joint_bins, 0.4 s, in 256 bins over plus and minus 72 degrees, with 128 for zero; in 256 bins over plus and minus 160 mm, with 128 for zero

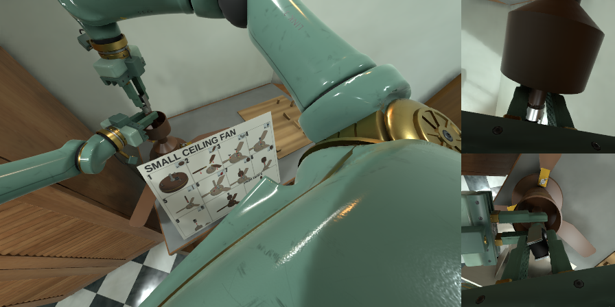R joints 116 21 -112 69 144 -102 41, 568 -151 1119, 0 0 -100, 56 -83 0, 25. L joints 97 6 -124 75 -82 -29 16, 568 -153 1061, 34 -93 -14, 94 35 0, 22. Torso joints 367. Base. Head -46 54. Camera 106 -52 1394, 41 -42 -81, -72 -70 0

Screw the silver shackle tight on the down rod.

131 127 122 128 131 132 213 56 128 128 128 128 128 128 128 0 128 128 128 128 128 128
